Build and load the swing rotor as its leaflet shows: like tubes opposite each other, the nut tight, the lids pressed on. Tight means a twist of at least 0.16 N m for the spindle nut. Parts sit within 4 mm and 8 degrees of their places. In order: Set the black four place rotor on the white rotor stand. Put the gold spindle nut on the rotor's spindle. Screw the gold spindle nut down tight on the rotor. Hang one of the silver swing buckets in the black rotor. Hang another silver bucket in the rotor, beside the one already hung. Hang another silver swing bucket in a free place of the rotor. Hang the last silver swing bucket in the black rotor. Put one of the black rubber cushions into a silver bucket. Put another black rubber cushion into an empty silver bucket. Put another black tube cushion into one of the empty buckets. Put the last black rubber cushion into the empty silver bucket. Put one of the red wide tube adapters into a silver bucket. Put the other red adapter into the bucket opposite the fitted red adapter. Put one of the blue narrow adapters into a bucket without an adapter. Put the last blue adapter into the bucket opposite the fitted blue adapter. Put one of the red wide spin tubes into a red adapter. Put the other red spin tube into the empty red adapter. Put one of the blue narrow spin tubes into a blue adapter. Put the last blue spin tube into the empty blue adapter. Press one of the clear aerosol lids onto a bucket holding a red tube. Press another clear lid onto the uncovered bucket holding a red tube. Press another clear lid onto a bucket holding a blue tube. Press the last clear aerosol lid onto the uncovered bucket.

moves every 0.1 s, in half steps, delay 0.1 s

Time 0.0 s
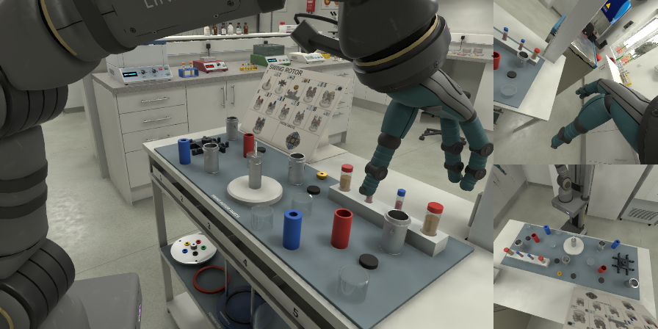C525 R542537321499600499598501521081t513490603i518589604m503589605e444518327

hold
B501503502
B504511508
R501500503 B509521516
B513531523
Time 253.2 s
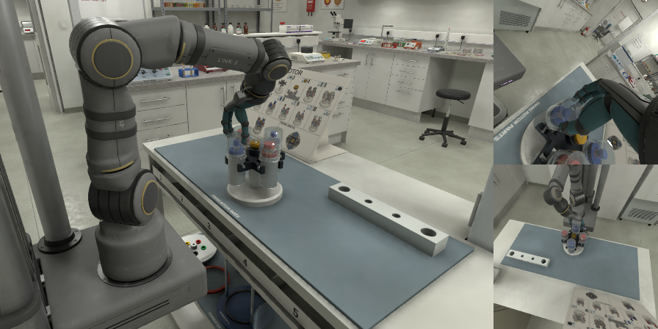C525 R492571443503600501437501578043t513510605i518567605m503566605e447517380

R502512499
R503512500
R503514500
R503500500
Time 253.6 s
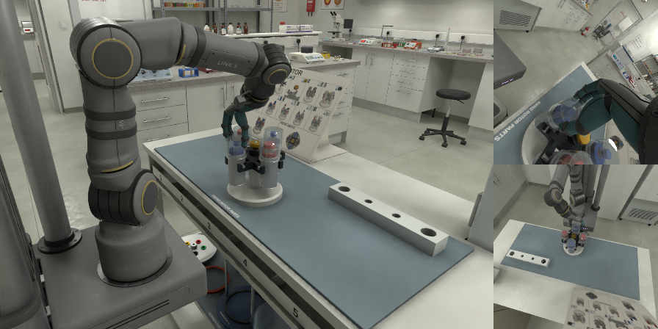C525 R492573443503600501437501578043t513510605i518566605m503566605e447517381

hold
R503498500
hold
hold
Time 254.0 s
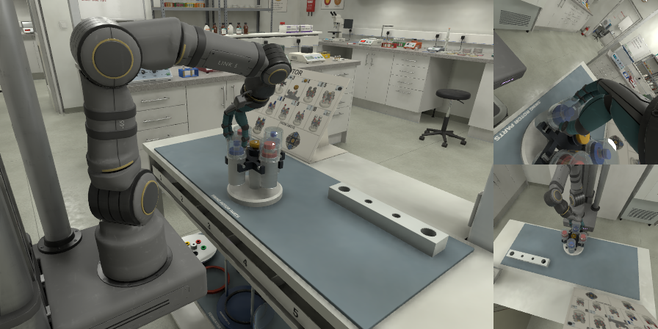C525 R492573443503600501437501578043t513510605i518566605m503566605e447517380

hold
R503496500
R503492500
hold
R500494500
hold
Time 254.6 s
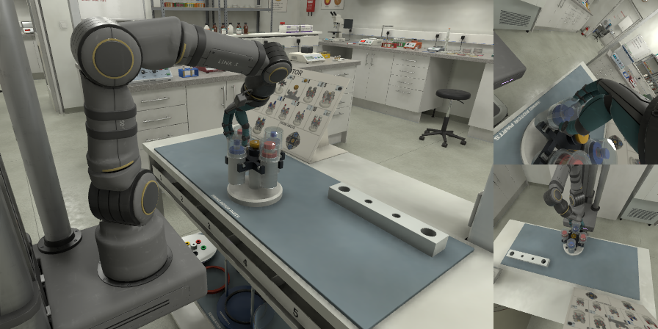C525 R492572443503600501437501578043t513510605i518566605m503566605e447517380

hold
hold
R500502500t501511499i499494499m501496499
R500504500t499500500i500499500m500499500
Rt500499500i500501500m500501500
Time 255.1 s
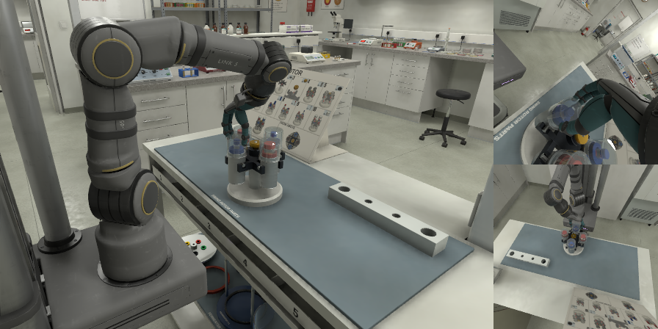C525 R492572443503600501437501578044t513510605i518567605m503566605e447517380

R502496499t500499500i500502500m500502500
R502474499t500499500i500502500m500503500
R505452496t500498500i500503500m500503500
R511434481t500493500i500508500m500509500
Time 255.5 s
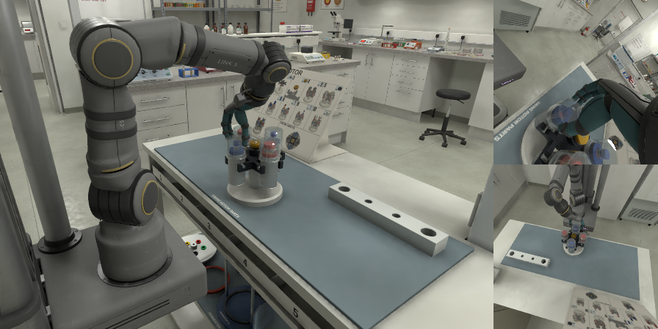C525 R492570443503600501437501578049t513508605i518569605m503568605e447517380

R517426463i500508500m500509500
R525424442
R531428427
R535432416
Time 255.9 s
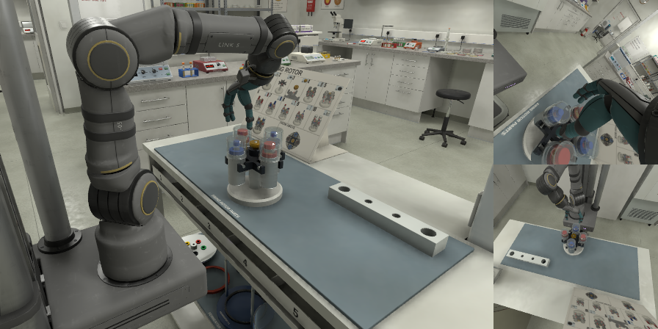C525 R495556435503600501437501578063t513501605i518577605m503577605e447517378

R535438416
R533448420
R530462429
R525482444
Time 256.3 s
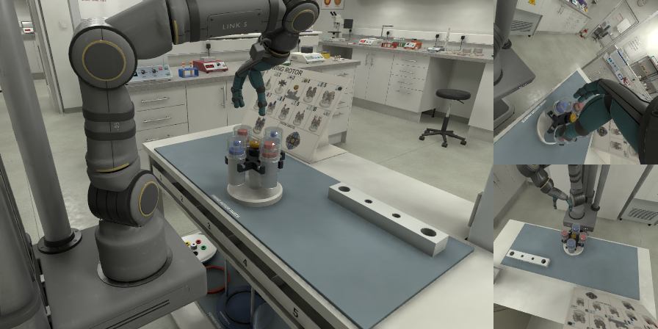C525 R501545420503600501437501578064t513501605i518577605m503578605e448517381

R519498459
R511506478
R505504491
hold
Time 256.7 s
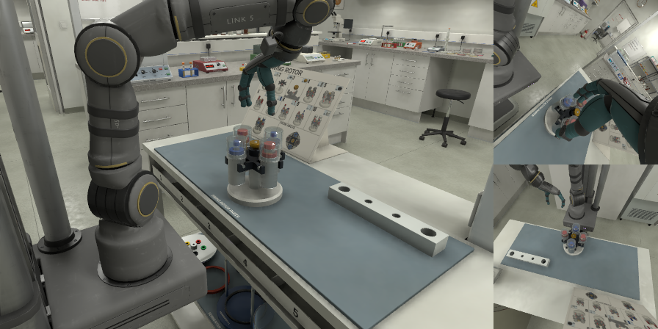C525 R504544413503600501437501578064t513501605i518577605m503578605e449517383

hold
hold
hold
hold
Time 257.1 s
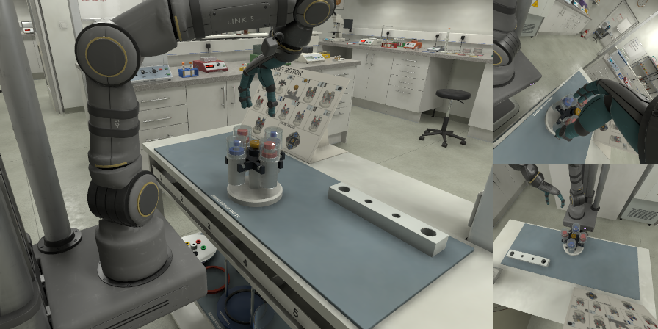C525 R504544413503600501437501578064t513501605i518577605m503578605e449517383

hold
hold
hold
hold
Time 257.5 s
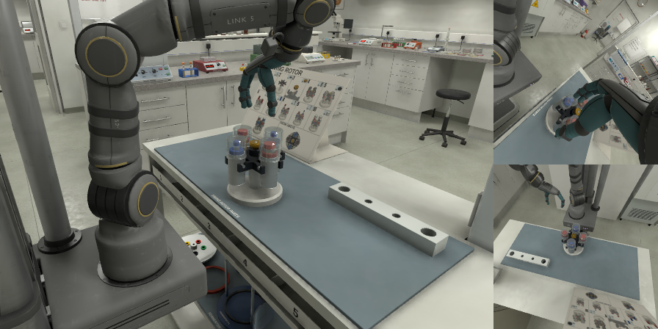C525 R504544413503600501437501578064t513501605i518577605m503578605e449517383

done
